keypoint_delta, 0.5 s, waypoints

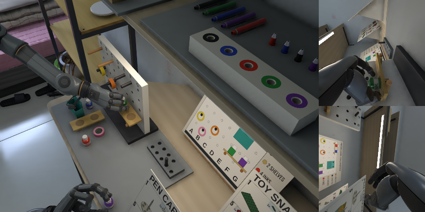R -151 742 335, 98 1 -20, 14 -77 63, 27, tips 17 25 123, 26 69 125, 6 68 125, -13 40 67. L -145 792 770, 75 52 41, -59 24 77, 25, tips 17 -18 124, 26 -75 125, 6 -44 71, -13 -40 64. Camera 921, 0 73 69, 100 0 0

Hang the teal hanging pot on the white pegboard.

R500500500501497503500504497t500499500i500500500m500500500r500500500 L489490493498500502503498496t500500500i500500500m500500504r500500503
